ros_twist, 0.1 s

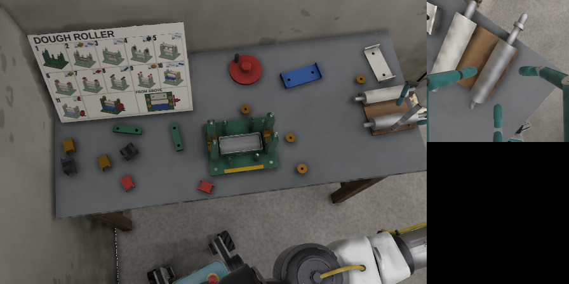R 238 -775 84, 0 0 -100, -96 29 0, 78, tips 0 -46 199, 39 23 200, -39 23 200. Base. Camera 108 -70 1179, 28 -14 -95, -46 -89 0

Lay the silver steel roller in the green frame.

twist: {linear: {x: 0.005, y: 0.005, z: -0.106}, angular: {x: 0.00, y: 0.00, z: 0.00}}
gripper: {position: 0.079}
thumb: {thumb_x: 0.000, thumb_y: 0.000, thumb_z: 0.000}
index: {index_x: 0.000, index_y: 0.000, index_z: 0.000}
middle: {middle_x: 0.000, middle_y: 0.000, middle_z: 0.000}
cmd_vel: {linear: {x: 0.000, y: 0.000}, angular: {z: 0.00}}
